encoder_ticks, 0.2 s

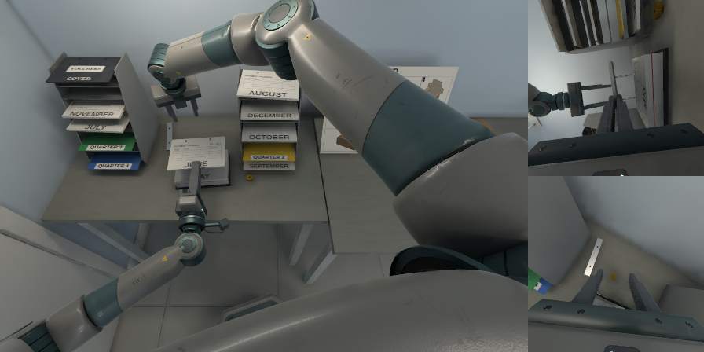R joints 91 -2 -120 54 -91 53 -121, 817 34 142, 37 2 -93, 6 -100 1, 61. L joints 23 27 -73 106 -63 -58 4, 610 37 108, 98 -22 0, 0 0 -100, 6. Torso joints 742. Base. Camera 124 -21 715, 53 -18 -83, -31 -95 0
3085,2028,678,2666,1013,2653,666,61,2306,2354,1215,3251,1331,1384,2093,6,742,0,0,2048

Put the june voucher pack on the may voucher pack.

3085,2028,678,2666,1013,2653,666,61,2302,2351,1214,3237,1319,1388,2108,21,742,0,0,2048
